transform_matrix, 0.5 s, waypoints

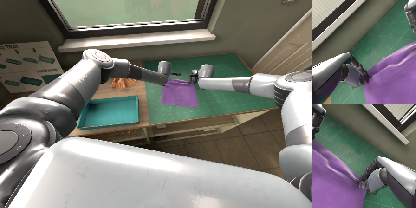R 706 -166 820, 0 0 -100, 100 7 0, 0, tips 16 36 124, 24 51 125, 6 50 124, -13 47 121. L 695 37 820, 0 0 -100, -100 -7 0, 0, tips 16 -38 124, 23 -46 124, 6 -51 125, -13 -47 121. Base. Head 10 60. Camera 113 12 1427, 49 9 -87, 17 -98 0
right matrix: -0.066 0.998 0.003 0.706 0.998 0.066 0.000 -0.166 0.000 0.002 -1.000 0.820; gripper: 0.000; thumb: 0.016 0.036 0.124; index: 0.024 0.051 0.125; middle: 0.006 0.050 0.124; ring: -0.013 0.047 0.121
left matrix: 0.072 -0.997 0.003 0.695 -0.997 -0.072 0.003 0.037 -0.003 -0.003 -1.000 0.820; gripper: 0.000; thumb: 0.016 -0.038 0.124; index: 0.023 -0.046 0.124; middle: 0.006 -0.051 0.125; ring: -0.013 -0.047 0.121
base: 0.000 0.000 0.000
head: 0.175 1.048

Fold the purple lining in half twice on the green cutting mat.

right matrix: -0.066 0.998 0.000 0.706 0.998 0.066 -0.001 -0.166 -0.001 0.000 -1.000 0.823; thumb: 0.018 0.052 0.119; index: 0.023 0.041 0.121; middle: 0.006 0.047 0.122
left matrix: 0.072 -0.997 0.000 0.694 -0.997 -0.072 0.003 0.037 -0.003 0.000 -1.000 0.823; thumb: 0.018 -0.056 0.118; index: 0.022 -0.039 0.121; middle: 0.006 -0.046 0.122
head: 0.172 1.046
